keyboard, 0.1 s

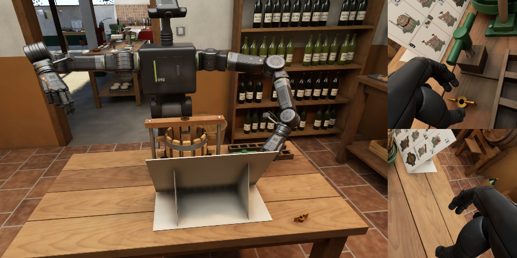R -496 318 825, -1 100 0, 71 0 -71, 66, tips 15 6 124, 23 87 126, 6 87 125, -10 40 66, -22 39 59. L 310 614 884, -13 98 12, 67 0 74, 36, tips 15 -21 125, 24 -72 125, 6 -72 125, -10 -40 66, -21 -39 59. Base. Camera 664, -1 45 89, 100 2 0

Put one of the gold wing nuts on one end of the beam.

R> x1 L> a1 f10 s1 x1
